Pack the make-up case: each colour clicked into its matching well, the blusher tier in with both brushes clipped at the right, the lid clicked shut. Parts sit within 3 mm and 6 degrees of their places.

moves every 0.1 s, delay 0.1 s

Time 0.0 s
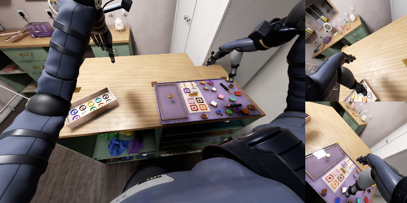C552 R567562337500600500463500593096t515488623i521606624m504606625r487607622l472604602e624573291 L456557363500600500537500407096t515512623i521394624m504394625r487393622l472396602e427563294

hold
R500497500 L500497500
R500490500e500490500 L500490500e500491500
R500482500e500482500 L500482500e500482500
R500476499e500477500 L500476499e500477500
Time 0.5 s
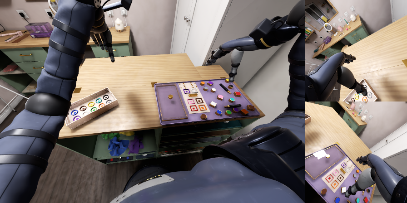C552 R567561337500600500463500593096t515488623i521606624m504606625r487607622l472604602e624572291 L456557363500600500537500407096t515512623i521394624m504394625r487393622l472396602e428562294

R500475499e501475500 L500475499e500476500
R500476500e501476500 L500476500e500477500
R500482500e499482500 L500482500e500482500
R499490500e498491499 L500490500e499489499
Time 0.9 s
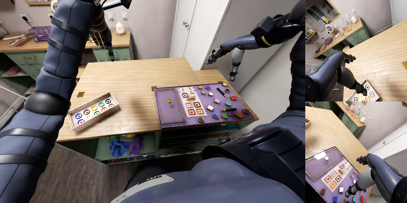C551 R567560337500600500463500593096t515488623i521606624m504606625r487607622l472604602e624572291 L456556363500600500537500407096t515512623i521394624m504394625r487393622l472396602e428563294

hold
R500500500
hold
hold
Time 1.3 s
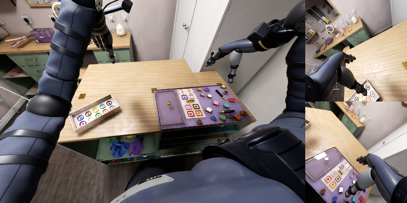C552 R567562337500600500463500593096t515488623i521606624m504606625r487607622l472604602e624574291 L456558363500600500537500407096t515512623i521394624m504394625r487393622l472396602e427563293

L499499499
L496499497
L491500494500499500500e488499497
L481500488e475498493
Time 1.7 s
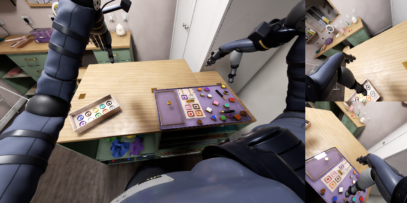C552 R567562337500600500463500593096t515488623i521606624m504606625r487607622l472604602e624574291 L455558362500600500537500407096t515512623i521394624m504394625r487393622l472396602e427563293

L471499482500498500500e462496487
L461499475500497500500e451493480
L453499469500497500500e443488472
L449499465500497499500e439484463
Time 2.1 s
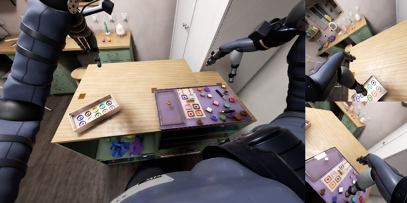C552 R567562337500600500463500593096t515488623i521606624m504606625r487607622l472604602e624573291 L438557352499600501541501409096t515512623i521394624m504394625r487393622l472396602e405560284

L449499463499496499500e440480455
L451499461499496500500e445477450
L453499459500497500500e451477443
L455499457500497500500e458476439
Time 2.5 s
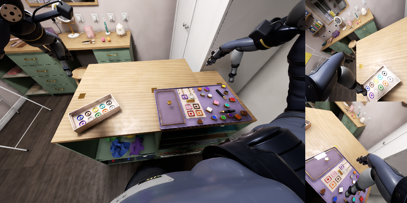C552 R567561337500600500463500593096t515488623i521606624m504606625r487607622l472604602e624573291 L417557335499600501546501411096t515512623i521394624m504394625r487393622l472396602e380551262

L457499455499496499500e465485438
L459500453499496499500
L461500452500497500500
L463500450500496500500
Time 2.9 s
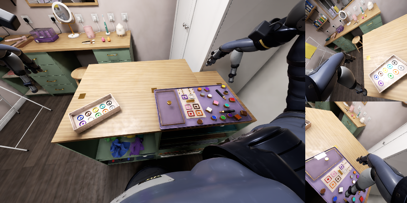C552 R567562337500600500463500593096t515488623i521606624m504606625r487607622l472604602e624573291 L398557315500600501551501414096t515512623i521394624m504394625r487393622l472396602e368549237

L465499448499496500500
L467499447499497500500
L470499446499497500500
L473500446499496500500
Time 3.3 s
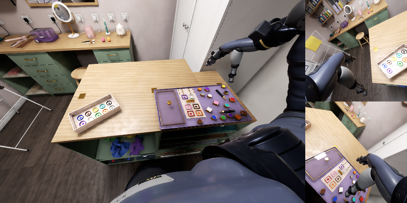C551 R567562337500600500463500593096t515488623i521606624m504606625r487607622l472604602e624573291 L384557291500600500555500417096t515512623i521394624m504394625r487393622l472396602e365550209

L475500448500496500500
L480500455500497500500
L485499464499498500500
L490500477
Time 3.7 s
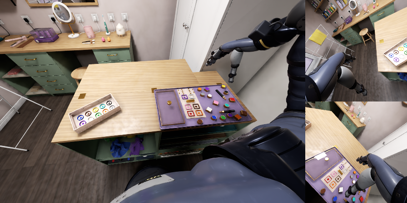C551 R567562337500600500463500593096t515488623i521606624m504606625r487607622l472604602e624573291 L376557273500600501559501419096t515512623i521394624m504394625r487393622l472396602e369549188

L494500488
L497500495500499500500
hold
hold
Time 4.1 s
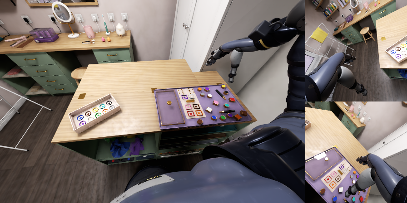C551 R567562337500600500463500593096t515488623i521606624m504606625r487607622l472604602e624573291 L373557268500600500560500420096t515512623i521394624m504394625r487393622l472396602e373548179

hold
Ri499500500m500493500r500499500
Ri497500500m500467494r500480501l501492504
Ri495500500m501445473r501448487l503463506
Rm502451457r502438457l507439486
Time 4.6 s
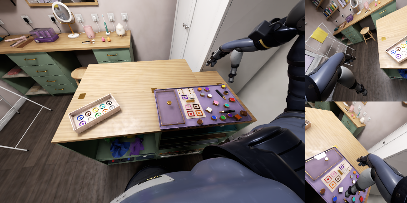C552 R567562337500600500463500593084t515488623i518605624m505569616r488580621l473590608e624573291 L373557268500600500560500420096t515512623i521394624m504394625r487393622l472396602e373548179

Ri497500500m501474462r502461448l506448460
Rr502488463l504476456
Rm501498493r501499488l500497473
Rm501500495r500500498l500501490
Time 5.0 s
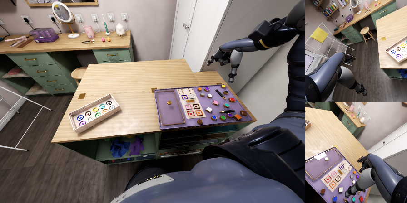C551 R567562337500600500463500593071t515488623i515605624m506543578r490540569l479538564e624573291 L373557268500600500560500420096t515512623i521394624m504394625r487393622l472396602e373548179

Rr500500498l500501497
R499500500r500501497l500500498
R498500500500498499500r500500498
R496501500500496498500r500500499
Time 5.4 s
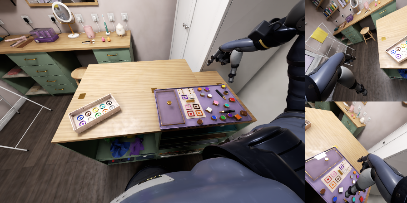C551 R567562337501600500462500592072t515488623i515605624m507544575r490540567l478539560e624573291 L373557268500600500560500420096t515512623i521394624m504394625r487393622l472396602e373548179

R494501500500495497500e500496503
R493501500500493497500e499495504
R491501501500491496500e500493504
R490503500500490495500e500491504
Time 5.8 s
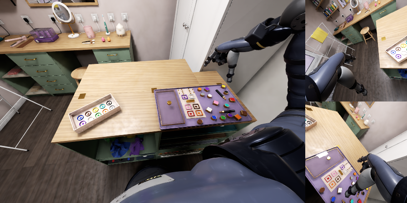C551 R565562337505600500454502589072t515488623i515605624m507544575r490540567l478539560e624571292 L373557268500600500560500420096t515512623i521394624m504394625r487393622l472396602e373548179

R489503499500489494500e500490505
R489504499500487494500e499490505 L500500500
R489505500500486493500e501487503
R489506499499486493500e501486503
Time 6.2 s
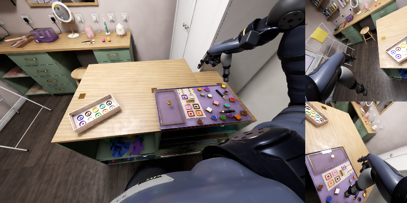C551 R560564337514599502439508579072t515488623i515605624m507544575r490540567l478539560e624566294 L373557268500600500560500420096t515512623i521394624m504394625r487393622l472396602e373548179

R490507498499485492500e502486502
R492508498499485492500e501484501
R494509497498485493500e501483499
R496510497497485493500e503485498
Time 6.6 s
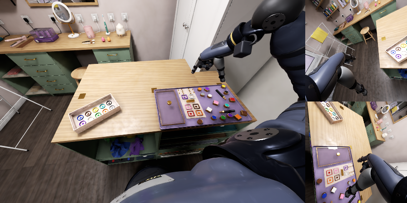C552 R556568336527596505423519561072t515488623i515605624m507544575r490540567l478539560e625557294 L373557268500600500560500420096t515512623i521394624m504394625r487393622l472396602e373548179

R498511497497486493500e504485497
R500512496497486494500e504485492
R502514496497487495500e505484490
R504515495496488496500e506483488
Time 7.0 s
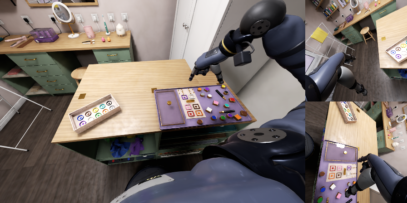C552 R557572335535594507415528545072t515488623i515605624m507544575r490540567l478539560e626552292 L373557268500600500560500420096t515512623i521394624m504394625r487393622l472396602e373548179

R507514495495489497500e506484487
R509514495495490498500e507488485
R510516494496491499500e506489483
R511518492495491500500e507492481
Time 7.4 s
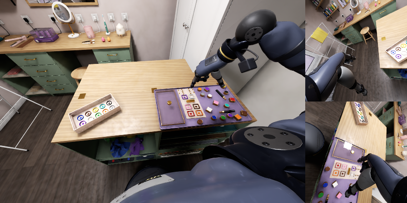C552 R560579332538592506411535528072t515488623i515605624m507544575r490540567l478539560e629546287 L373557268500600500560500420096t515512623i521394624m504394625r487393622l472396602e373548179

R512517492495492502500e507497480
R512516492495494504500e506497479
R511517491496495505500e505499479
R510518491497496505500e505500479
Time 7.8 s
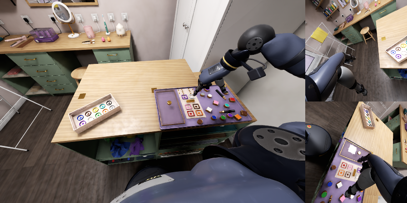C552 R565586329534594504407533516072t515488623i515605624m507544575r490540567l478539560e631543278 L373557268500600500560500420096t515512623i521394624m504394625r487393622l472396602e373548179

R508517491497496506500e505503480
R507516491497496507500e504504481
R506515491498497508500e503506481
R504515491498498508500e503507482
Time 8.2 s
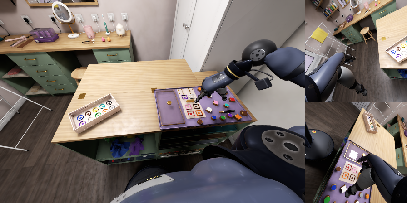C552 R568594325524597501403524509072t515488623i515605624m507544575r490540567l478539560e633544269 L373557268500600500560500420096t515512623i521394624m504394625r487393622l472396602e373548179

R503514492499499508500e502510484
R501513493499499508500e502509485
R500512493499499508500e501507487
R500511494499499507500e501508489
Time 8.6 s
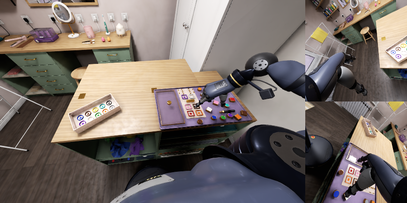C551 R568600321510599500401510506072t515488623i515605624m507544575r490540567l478539560e634548260 L373557268500600500560500420096t515512623i521394624m504394625r487393622l472396602e373548180

R499509495500500506500e501510490
R498508495500500505500e501508491
R498506496500500504500e501505493
R499505497500500504500e500504494
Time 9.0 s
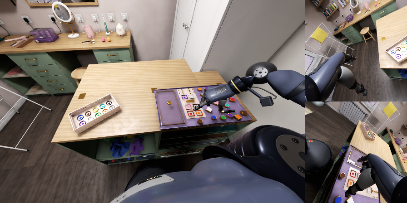C551 R567604319503600500400503506072t515488623i515605624m507544575r490540567l478539560e634551257 L373557268500600500560500420096t515512623i521394624m504394625r487393622l472396602e373548179

R499503498e499504495
hold
hold
R500502500500499500500t500501500i500497501
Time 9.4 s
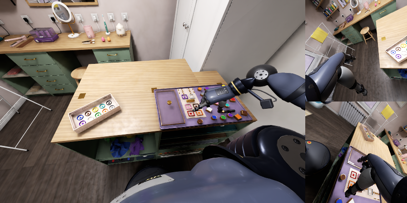C551 R567604318500600500400500506072t515488623i515605624m507544575r490540567l478539560e635553255 L373557268500600500560500420096t515512623i521394624m504394625r487393622l472396602e373548180

R501506500500498501500t500509501i500487501
R502512499500497501500t500513501i500484501
R502520499500495500500t500515501i500487500
R501526500500494500500t500513500i500488500
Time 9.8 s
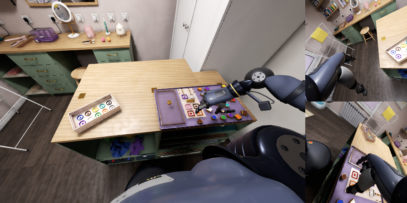C551 R567610318500600500400500501050t515501624i515589625m507544575r490540567l478539560e635552257 L373557268500600500560500420096t515512623i521394624m504394625r487393622l472396602e373548180

R500524500501495500500t500513500i500487500
R500517500t500513500i500488500
R500508500t500511500i500495500
Rt500502500i500496500m500500499r500500499
